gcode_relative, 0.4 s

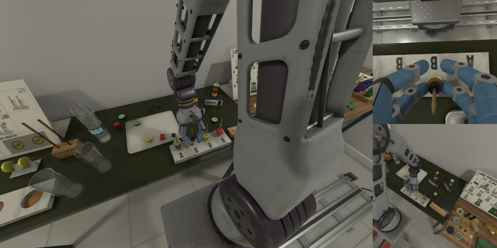R 576 24 82, -41 -5 -91, 0 100 -5, 14, tips 18 -15 147, 18 15 147, -18 16 147, -18 -16 147. Base. Head -21 48. Camera 305 162 519, 62 -24 -75, -36 -93 0

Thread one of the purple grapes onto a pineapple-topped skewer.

G91 G1 X-0.1 Y-0.1 Z-0.6 A0.0 B0.0 C0.0 S14.4
M100 (middle) 0.0 -0.5 -0.9
